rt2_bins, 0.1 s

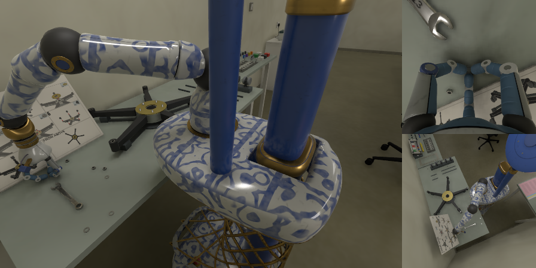R 532 362 779, 0 0 -100, 91 42 0, 10, tips 0 -13 132, 12 6 132, -11 6 132. Base. Camera -230 452 1296, 49 -66 -56, -82 -58 -3

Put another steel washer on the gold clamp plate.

0 128 128 128 128 128 128 255 128 128 128 128 128 128 128 128 128 128 128 128
